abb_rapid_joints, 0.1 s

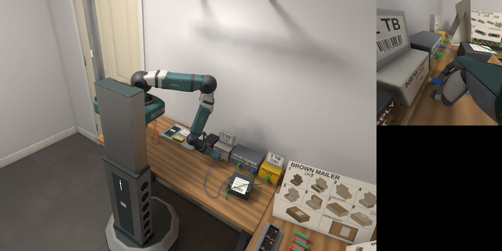R joints 62 81 114 -64 48, 308 -388 34, 55 -9 -83, -14 -99 2, 5, tips 17 32 107, 18 60 108, 7 45 65. Torso joints 868. Base. Camera -777 -797 1005, 72 43 -54, 54 -84 6
MoveAbsJ [61.8,80.6,113.6,-63.6,47.6], vmax, fine, tool0;
g_MoveTo 5.3;
Set_thumb [17.5,32.0,106.5];
Set_index [18.1,60.0,107.8];
Set_middle [6.5,44.7,64.7];
Set_torso [867.8];
Set_base [0.0,0.0,0.0];

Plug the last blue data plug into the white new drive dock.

MoveAbsJ [60.6,80.0,113.0,-61.6,47.3], vmax, fine, tool0;
g_MoveTo 0.0;
Set_thumb [17.5,34.2,104.5];
Set_index [18.5,55.3,105.3];
Set_middle [6.6,44.6,64.8];
